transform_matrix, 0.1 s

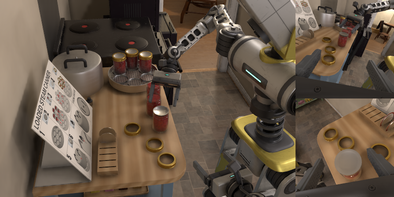R 282 -283 132, 47 64 -60, 81 -58 1, 88. L 291 104 178, 0 -99 -17, -100 0 0, 94. Base. Camera 721 654 891, -30 -75 -59, -93 37 1
right matrix: 0.343 0.813 0.471 0.282 0.497 -0.582 0.643 -0.283 0.797 0.013 -0.604 0.132; gripper: 0.088
left matrix: 0.000 -1.000 -0.003 0.291 -0.172 0.003 -0.985 0.104 0.985 0.001 -0.172 0.178; gripper: 0.094
base: 0.000 0.000 0.000

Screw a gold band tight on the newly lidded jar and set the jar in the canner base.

right matrix: 0.308 0.845 0.437 0.288 0.591 -0.530 0.609 -0.260 0.746 0.070 -0.662 0.135
left matrix: 0.000 -1.000 -0.003 0.292 -0.172 0.003 -0.985 0.104 0.985 0.001 -0.172 0.178
